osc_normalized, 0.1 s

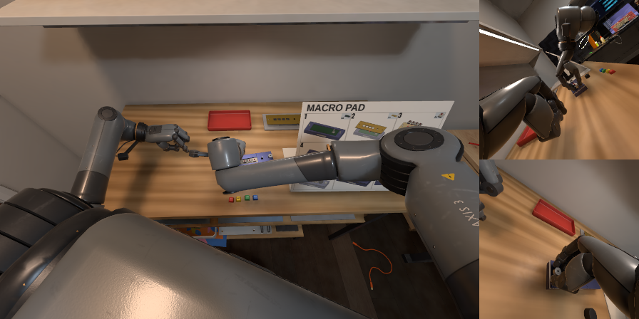R 446 191 42, -1 1 -100, 99 12 0, 15, tips 17 31 123, 25 63 125, 6 62 124, -13 40 66. L 420 359 66, 25 -47 -85, -40 75 -53, 0, tips 23 -44 81, 23 -47 124, 6 -44 75, -13 -41 67. Head 22 56. Camera 116 27 597, 52 21 -83, 37 -93 0

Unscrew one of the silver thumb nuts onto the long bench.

[0.005, 0.003, 0.005, 0.004, 0.001, -0.163, 0.69, 0.000, 0.000, 0.000, 0.000, 0.000, 0.000, 0.000, 0.000, 0.000, 0.000, 0.000, 0.000, 0.000, 0.000, 0.000, 0.000, 0.000, 0.000, 1.00, 0.000, 0.000, 0.000, 0.000, 0.000, 0.000, 0.000, 0.000, 0.000, 0.000, 0.000, 0.000, 0.000, 0.000]
